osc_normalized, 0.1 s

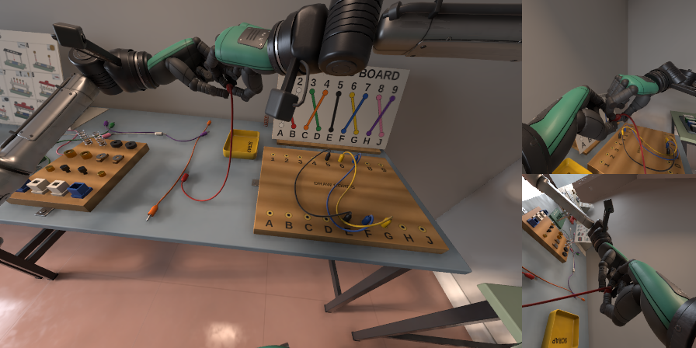R 580 -33 1046, 65 14 -75, 37 80 47, 2, tips 18 33 106, 18 56 109, 7 44 64, -10 41 57, -22 41 52. L 579 -27 1052, -36 -80 -47, -46 59 -66, 3, tips 15 -33 124, 16 -59 126, 7 -45 63, -10 -43 56, -22 -41 51. Base. Camera 215 -18 1163, 70 -18 -69, -19 -98 6

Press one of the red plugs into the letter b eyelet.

[0.000, 0.000, 0.000, 0.000, 0.000, 0.000, 1.00, -0.006, -0.003, -0.001, 0.000, 0.000, 0.000, 0.000, 0.006, -0.004, 0.001, 0.007, -0.007, -0.002, 0.006, -0.004, 0.000, 0.000, 0.000, 0.000, 0.000, 0.000, 0.87, -0.001, 0.011, 0.001, 0.000, -0.009, 0.000, 0.000, 0.000, 0.000, 0.000, 0.000, 0.000, 0.000, 0.000, 0.000, 0.000, 0.000, 0.000]
